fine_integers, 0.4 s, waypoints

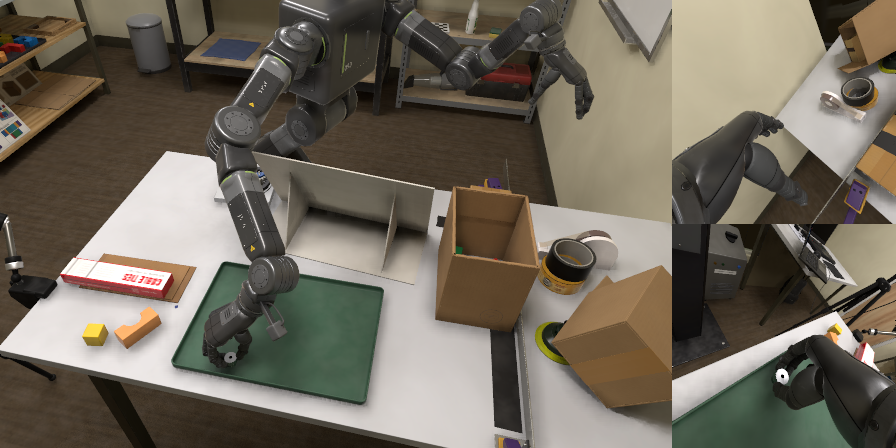R 297 -787 30, 1 0 -100, -62 -78 0, 15, tips 15 33 123, 24 63 125, 5 62 125, -10 40 63, -21 39 57. L 621 82 305, 0 0 -100, -100 0 0, 96, tips 15 12 123, 21 -106 124, 4 -106 125, -13 -107 122, -28 -104 102. Base. Camera 746 -1114 871, -40 62 -67, 83 56 2
29660,-78699,2965,-29648,10311,-70,1505,1537,3257,12328,2371,6308,12488,540,6217,12452,-961,3981,6260,-2113,3949,5682,62096,8194,30483,22208,-22189,-22,9600,1504,1201,12308,2110,-10566,12424,402,-10619,12530,-1255,-10690,12154,-2814,-10436,10223,0,0,0

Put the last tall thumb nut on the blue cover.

29684,-78753,4176,-29731,10047,-41,23,1633,4802,11855,2247,5293,12172,566,5397,12164,-956,3977,5772,-2099,4080,5344,62105,8201,30497,22217,-22195,-4,9600,1502,1197,12309,2112,-10564,12424,402,-10618,12530,-1256,-10692,12154,-2815,-10435,10223,-12,0,1
